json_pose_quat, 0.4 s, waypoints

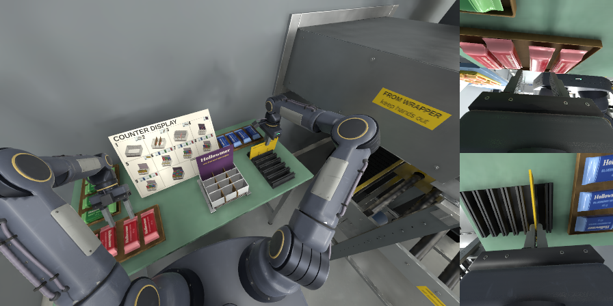R 543 -362 967, 0 0 -100, 98 20 0, 2. L 346 317 933, -69 -13 -71, 18 -98 0, 57. Base. Camera 49 -22 1533, 63 -18 -75, -27 -96 0
{"right": {"position": [0.543, -0.362, 0.967], "rotation": [0.000, 0.634, 0.773, -0.001], "gripper": 0.002}, "left": {"position": [0.346, 0.317, 0.933], "rotation": [0.035, 0.920, 0.086, -0.380], "gripper": 0.057}, "base": [0.000, 0.000, 0.000]}

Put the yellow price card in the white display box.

{"right": {"position": [0.533, -0.349, 1.032], "rotation": [0.001, 0.634, 0.773, 0.000], "gripper": 0.000}}
